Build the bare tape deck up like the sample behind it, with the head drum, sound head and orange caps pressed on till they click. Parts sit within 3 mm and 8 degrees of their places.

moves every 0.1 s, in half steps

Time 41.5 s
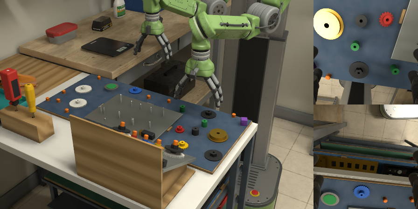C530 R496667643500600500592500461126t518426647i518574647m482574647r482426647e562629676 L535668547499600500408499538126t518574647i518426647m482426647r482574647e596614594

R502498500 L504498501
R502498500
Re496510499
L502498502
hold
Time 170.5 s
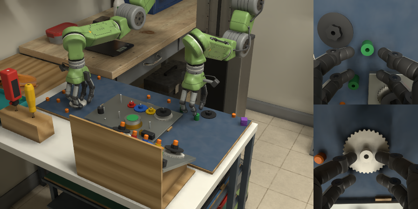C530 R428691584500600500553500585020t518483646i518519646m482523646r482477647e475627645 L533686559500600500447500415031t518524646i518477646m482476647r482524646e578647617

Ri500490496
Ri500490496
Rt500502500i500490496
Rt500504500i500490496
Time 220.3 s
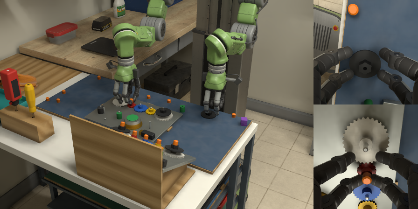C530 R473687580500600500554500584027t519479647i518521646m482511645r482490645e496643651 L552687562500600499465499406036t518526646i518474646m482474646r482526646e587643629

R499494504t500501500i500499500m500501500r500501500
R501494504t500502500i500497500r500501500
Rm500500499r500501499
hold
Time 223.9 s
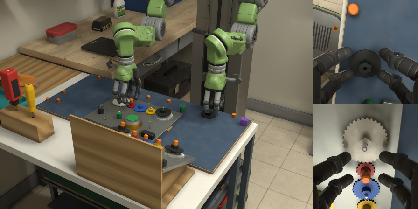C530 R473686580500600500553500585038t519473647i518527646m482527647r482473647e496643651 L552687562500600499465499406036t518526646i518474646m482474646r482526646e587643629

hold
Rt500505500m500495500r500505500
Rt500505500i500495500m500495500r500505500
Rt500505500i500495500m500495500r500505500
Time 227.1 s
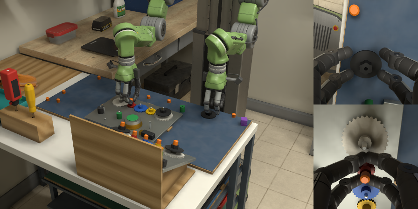C530 R474687580501600499553500585000t519496645i518506645m482508644r482489645e496643651 L553687563500600499465499406036t518526646i518474646m482474646r482526646e587643629

Rm500468481
R495514505m500472483r500531480
R492516509m500474484
Ri500469478m500479486r500529482
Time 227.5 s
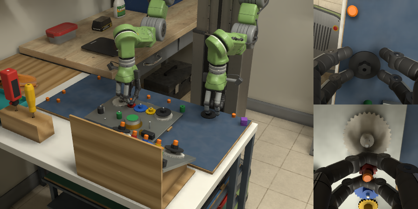C530 R474687579501600499553501585000t519498644i518504645m482500640r482494643e496643651 L553688562500600499465499406036t518526646i518474646m482474646r482526646e587643629

R494516513i500468478m500478486
hold
Rt500521487
hold
hold
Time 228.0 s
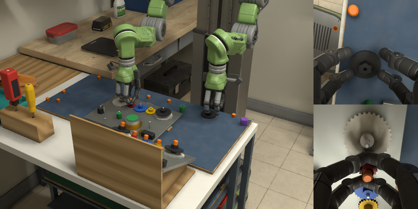C530 R474688579501600498553501585000t519498644i518504645m482499640r482494643e496643651 L553687562500600499465499406036t518526646i518474646m482474646r482526646e587643629

R496512510
R499508506
R501504506
R501502504
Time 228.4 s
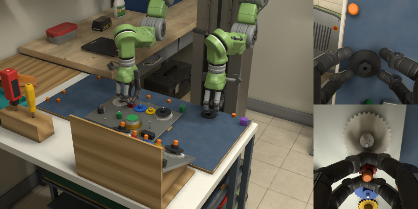C530 R474687579501600499554500584000t519498644i518504645m482499640r482494643e496643650 L552687562500600499465499406036t518526646i518474646m482474646r482526646e587643629

hold
hold
hold
hold
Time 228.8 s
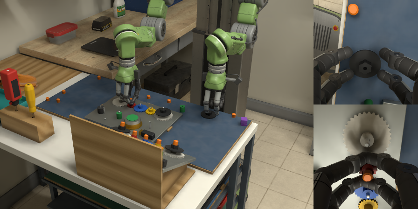C530 R474687578500600499554500584000t519498644i518504645m482500640r482494643e497643650 L552687562500600499465499406036t518526646i518474646m482474646r482526646e587643629

hold
R504502503t500517490i500474483m500484491r500523487
R508500501t500514493i500478487m500488494r500519490
R508498499t500511494i500481490m500491496r500516492
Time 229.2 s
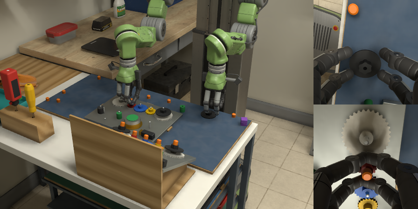C530 R475688578500600500554500584000t519498645i518504645m482500641r482494644e497643650 L552687562500600499465499406036t518526646i518474646m482474646r482526646e587643629

R506494499t500510495i500483491m500493497r500514493
Rt500510495i500485492m500494497r500513494
Rt500509496i500486493m500495498r500511495
Rt500508497i500487494m500496499
Ri500488494m500496499r500510495
Ri500488494m500496499r500510496
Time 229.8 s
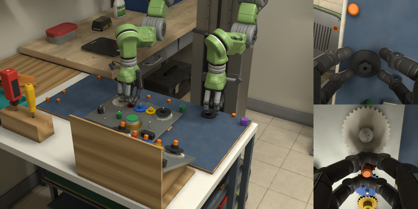C530 R476687578500600500553500585000t519497646i518505645m482501642r482493644e497642650 L552687562500600499465499406036t518526646i518474646m482474646r482526646e587643629

R502496502t500503497i500493496m500500501r500505497
R502492502t500494500i500503500m500508503r500497501
R500486502t500488501i500510501m500513504r500491502
R499482504t500489501i500511501m500512502r500491502
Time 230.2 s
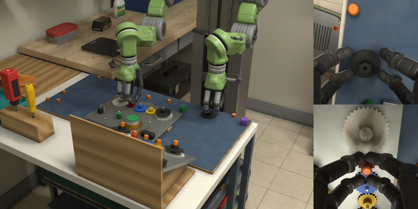C530 R476685578500600500553500585005t519489646i518510646m482510646r482489646e497642649 L552687562500600499465499406036t518526646i518474646m482474646r482526646e587643629

R499480504m500508502
R497482506
R490486509
R488492510
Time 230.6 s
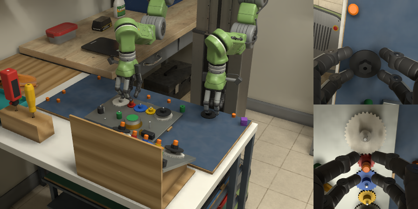C530 R474682579500600500553500584016t519485646i518516646m482516647r482485646e497641649 L552687562500600499465499406036t518526646i518474646m482474646r482526646e587643629

R490498509
R493500507
R495500505
hold
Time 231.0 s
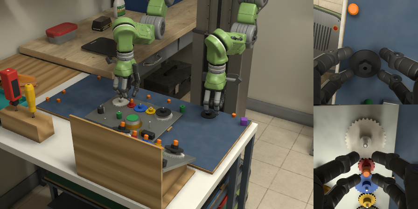C530 R473682580500600500553500585016t519485646i518516646m482516647r482484646e496641650 L552687562500600499465499406036t518526646i518474646m482474646r482526646e587643629

hold
Rt500502500i500498500m500497500r500502500
Rt500504500i500496500m500494500r500505500
hold
Rt500504500i500496500m500494499r500505500
Rt500504500i500496500m500494499r500505500
